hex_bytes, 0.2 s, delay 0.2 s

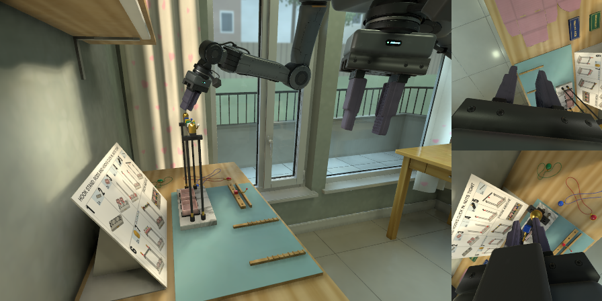R -147 93 862, -47 88 5, 48 20 85, 21. L 206 68 339, -15 99 -6, -96 -13 25, 34. Base. Camera 472, -1 30 96, 100 2 0

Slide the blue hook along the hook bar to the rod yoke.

7A07C383166A7A4985C72800800800800800800A3F800800800
